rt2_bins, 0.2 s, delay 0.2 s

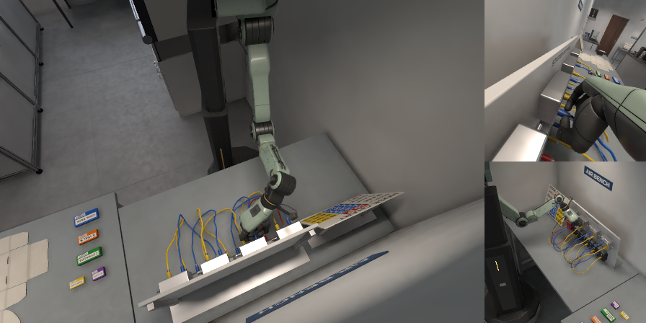R 6 -683 1047, 5 -34 -94, -97 -25 3, 5, tips 22 40 127, 24 75 131, 8 54 76, -13 51 68. Base. Camera -52 -854 1968, 4 48 -87, 99 -10 -1

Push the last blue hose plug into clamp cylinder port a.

0 125 140 139 128 128 128 243 128 128 128 128 128 128 127 128 133 128 128 129 128 128 128
